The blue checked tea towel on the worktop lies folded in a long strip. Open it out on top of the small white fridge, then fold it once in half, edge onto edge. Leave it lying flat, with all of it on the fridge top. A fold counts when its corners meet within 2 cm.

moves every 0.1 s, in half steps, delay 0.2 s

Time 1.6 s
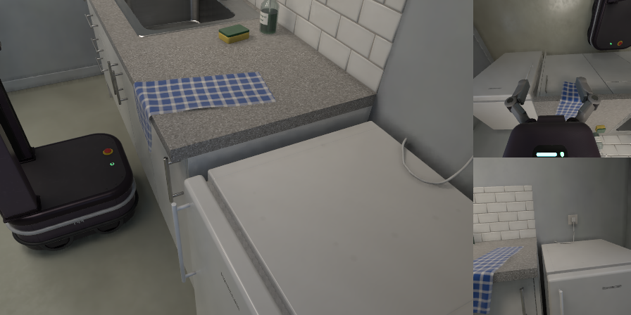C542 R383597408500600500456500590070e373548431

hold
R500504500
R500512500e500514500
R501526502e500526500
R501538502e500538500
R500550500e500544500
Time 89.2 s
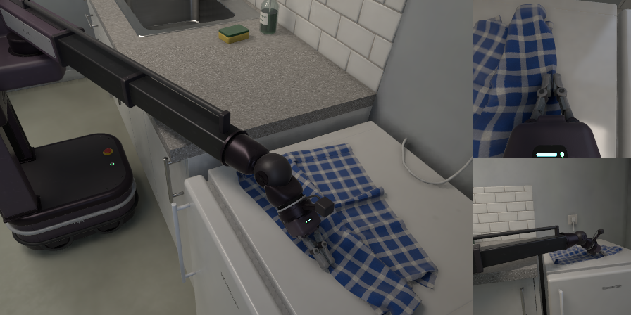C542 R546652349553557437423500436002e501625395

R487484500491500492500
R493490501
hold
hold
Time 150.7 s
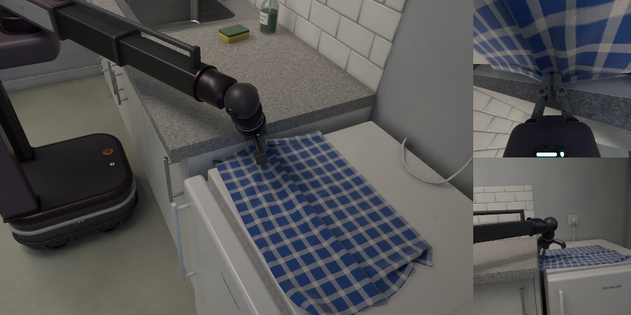C542 R518648429532588535409539486002e483605427

R497484505450512471500
R498476507449512473500
R499468506447512477500
R499466506443510482500
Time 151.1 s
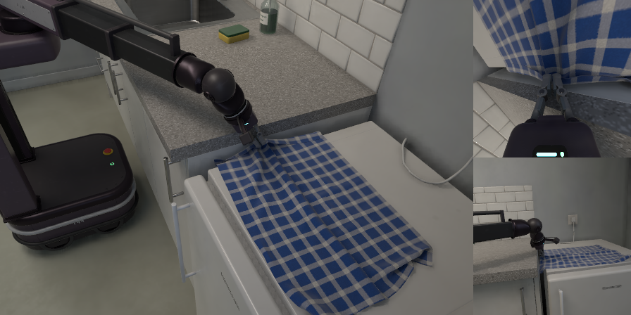C542 R518646430554584503418553480002e471605443

R499466508444508492500
R501476507444510508500
R502484509445510522500
R504488507449512532500
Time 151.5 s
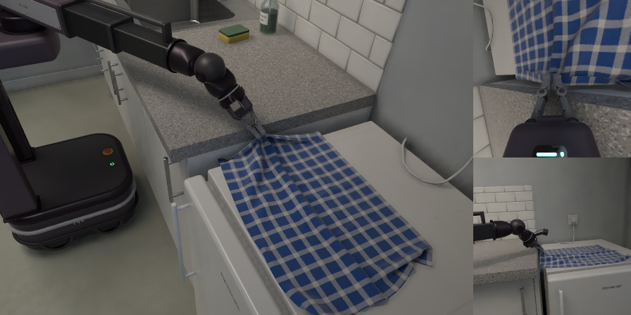C542 R517640431563571468423553465002e466605460

R504486507454512538500
R504486505463510534500
R503486503473508527500
R500492503484506516500
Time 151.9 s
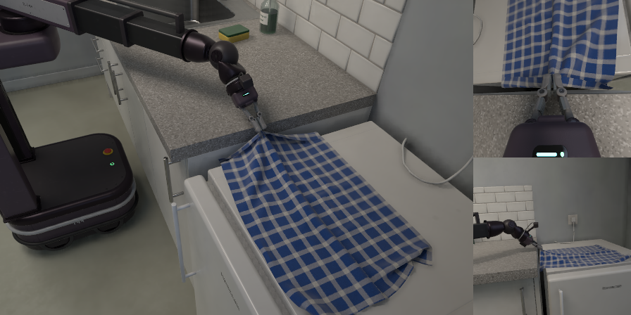C542 R518637433545565439412520457002e474605474

hold
R500500500
hold
hold
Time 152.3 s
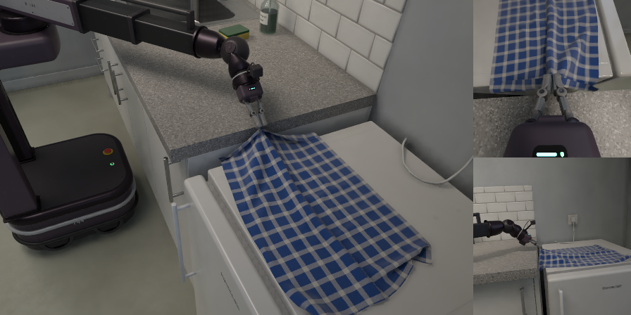C542 R518635434534561429409503459002e479605479

hold
R500490497495496497500
R502480493489490493500
R504468486483486488500
R508458478477482482500
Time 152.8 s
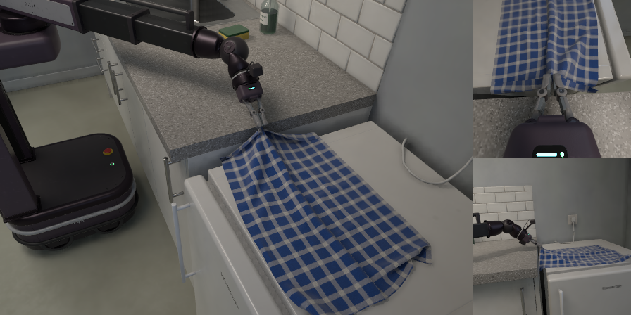C542 R518634433537559428410504457002e478605479

R513456469475480482500
R516456460474482485500
R521460454479484487500
R523466450481486487500
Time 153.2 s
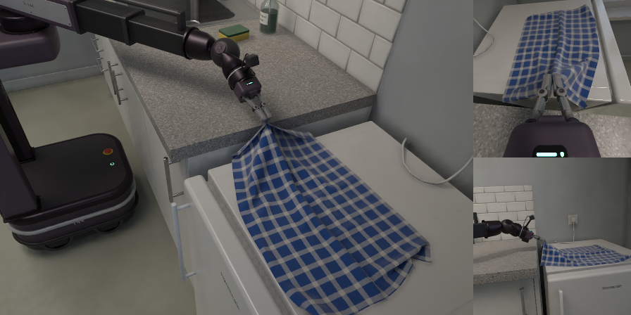C542 R520626428552542426417505445002e473605476

R524474444487488490500
R525484443491488495500
R528490443495488497500
R525492443496490495500
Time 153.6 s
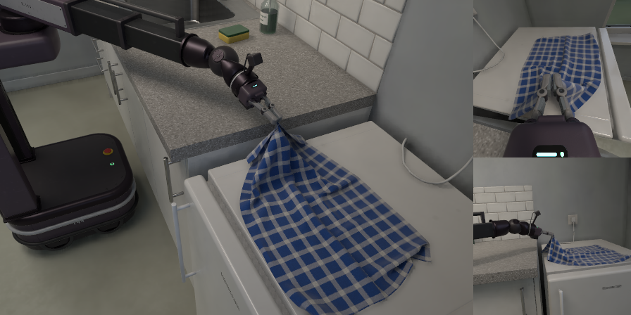C542 R525619416562529427423505437002e473605466

R521492454497492497500
R516496466
R507498484499498498500
R502498496
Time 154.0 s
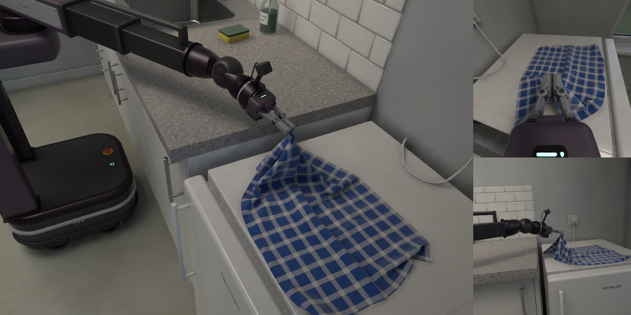C542 R530618406567526431427505431002e476605454

hold
hold
hold
hold
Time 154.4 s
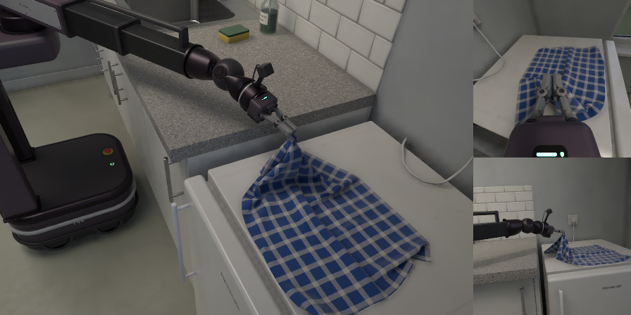C542 R531618404568526431428505431002e477605451

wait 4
R502500496
R507502486
R513502471
R521504454503502500500
R528506440504502502500
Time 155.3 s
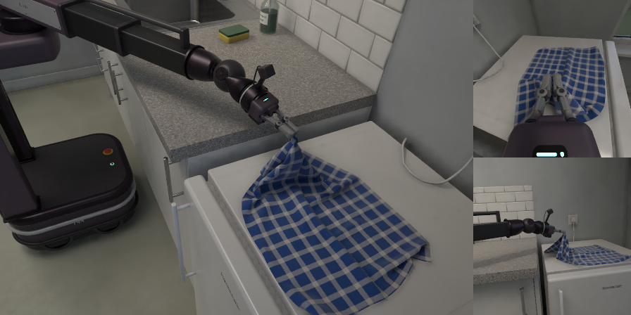C542 R531618402568526431428505431002e477605450

R532508435505502503500
R532510432508502504500
R530514436509502505500
R531518438509502505500
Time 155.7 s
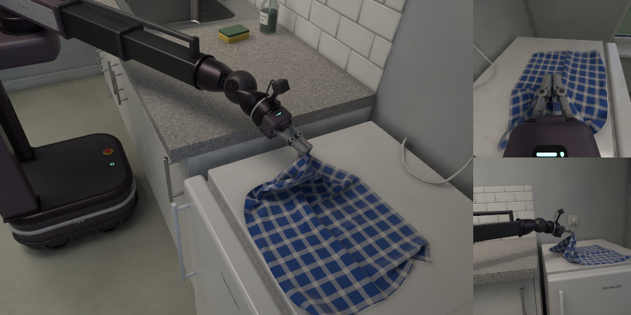C542 R538619390566529431427506432002e484605439

R531522438511502507500
R528524437515502508500
R528526437516502510500
R530528439516500510500
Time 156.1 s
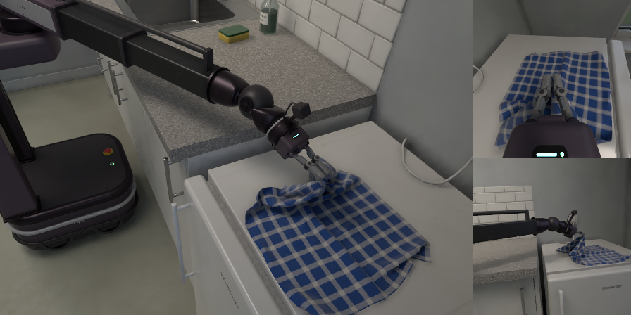C542 R544623376564537433425508434002e492605425

R530532439516500510500
R527532441517500512500
R522528451515500511500
R516518466512500508500
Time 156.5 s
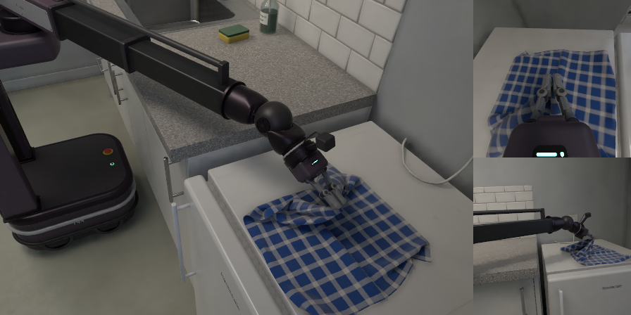C542 R551630363560550438424511435002e500605410

R510508484507500505500
hold
hold
R498500501
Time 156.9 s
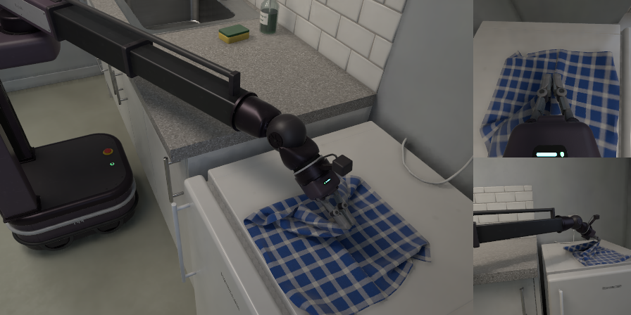C542 R554633356557557442424511436002e506605400

hold
R500502500
R500510500e500510500
R500526500e500526500
R500542500e502538499
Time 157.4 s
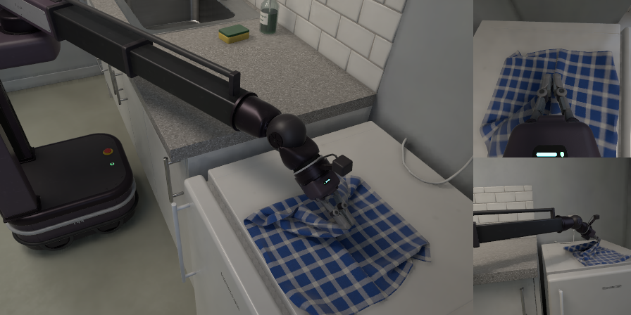C542 R553633356557557442424511436002e506605400

R500552500e502546499
R500556500e503546497
R500556500e503544497
R500550500e500544500
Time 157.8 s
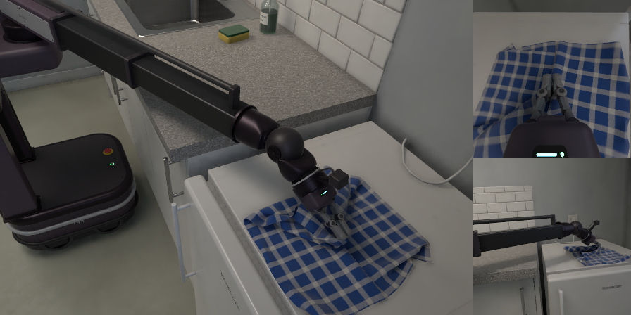C542 R553642356557558442424511436002e506613400

R501534502e497540503
R501516502e497522503
hold
hold
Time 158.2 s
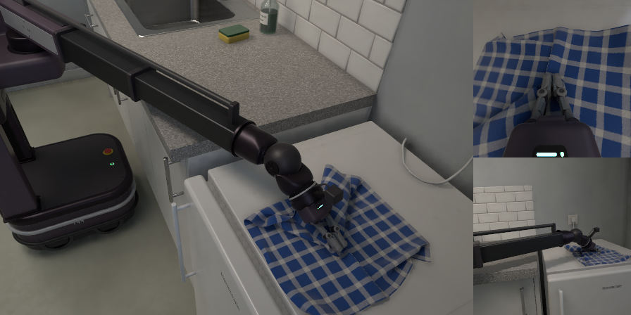C542 R553651357558557441424511436002e506622400

hold
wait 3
R502502499500500500522
hold
hold
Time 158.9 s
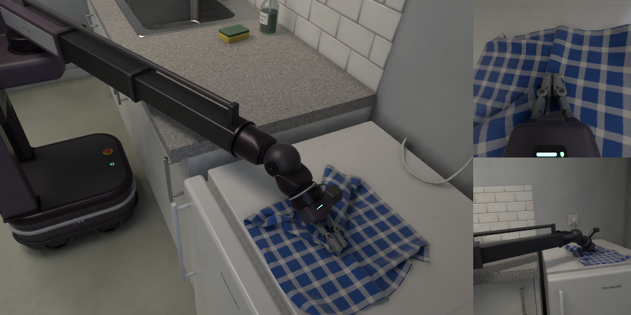C542 R553651357558557441424511436002e506623400

R500500500
hold
hold
hold
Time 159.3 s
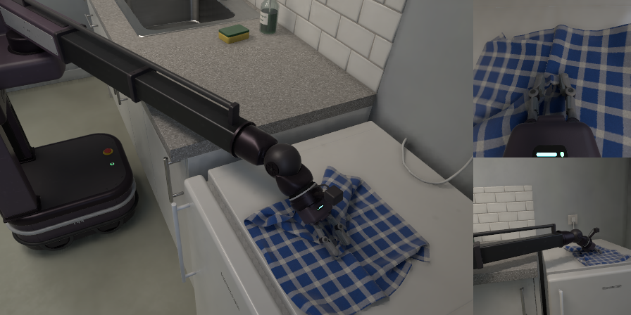C542 R554651356558557442424511436024e506623400

hold
R500496500
R500482500e500482500
R500466500e500466500
R500450500e498458501
R500444500e497454503
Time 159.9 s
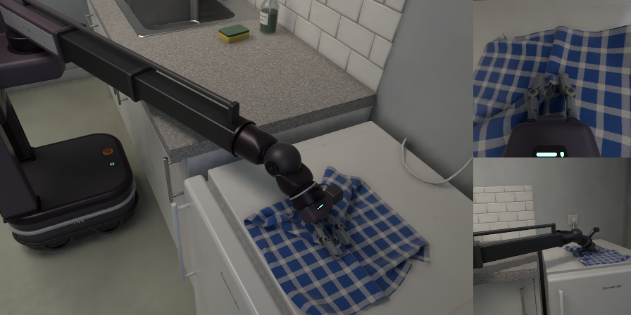C542 R554649356558557441424511436024e506622400

R500444500e497456503
R500448500e498456501
R501456502e502456499
R501472502e503466497
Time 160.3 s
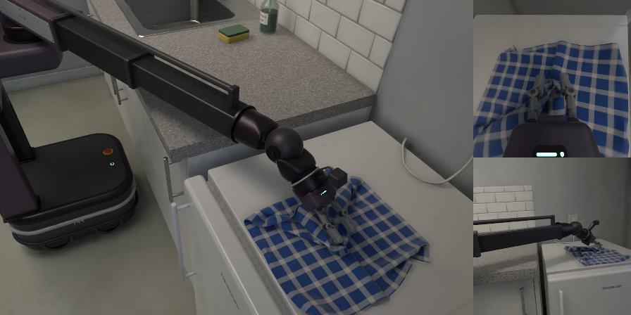C542 R553639356558556441424511436024e506612400

hold
hold
hold
hold
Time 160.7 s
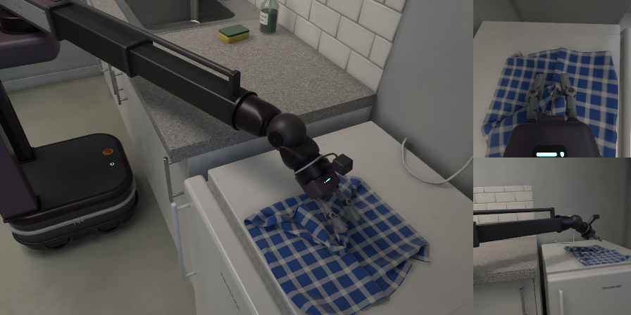C542 R554633357558557442424511436024e506605400

hold
R491498518498502501500
R482496541497504500500
R471494568496506501500
R465496583494508502500
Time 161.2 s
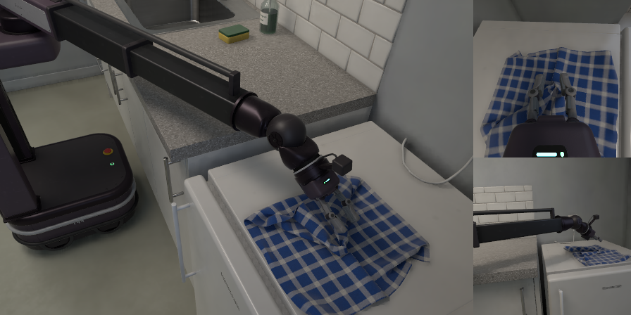C542 R553633357557557441424511436024e505605402

R463498590495508504500
R465500592498510504500
R463504590499512506500
R465506589501512507500
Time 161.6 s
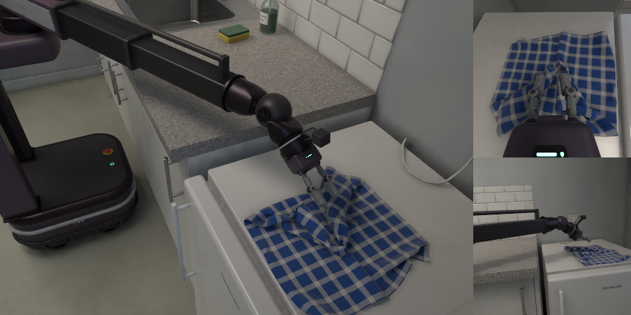C542 R546632374553556436420507440024e500605420

R466508591502514509500
R468510589503514510500
R475510573503512510500
R483508551504510507500
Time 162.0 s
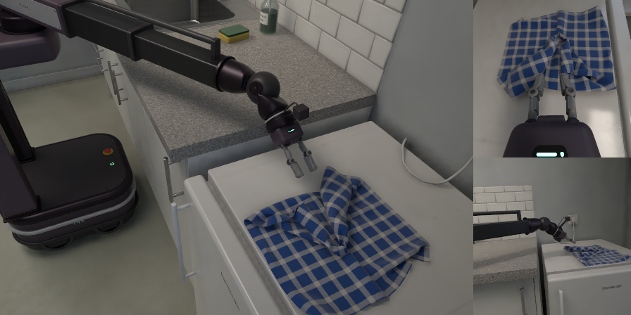C542 R538634394545558432415504448024e495605440

R492504528
R496502508501502502500
R500500500
hold
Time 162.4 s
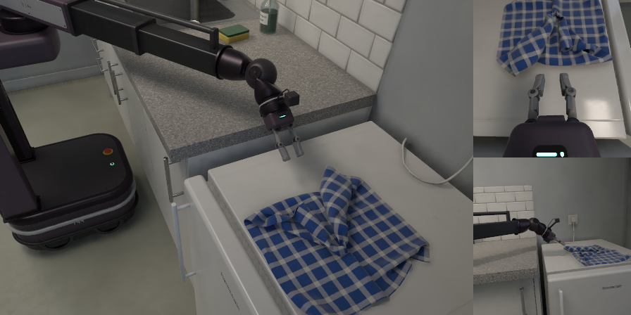C542 R534635406537561430411500454024e494605452

hold
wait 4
R506506485507498499476
R510514468514494498500
R516524448522492498500
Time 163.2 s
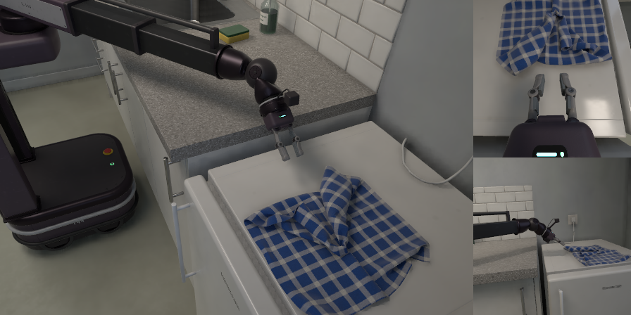C542 R534635406537561430411500454024e495605452

R519530438528490500500
R518536443534490506500
R513540456537492513500
R511538470535494517500
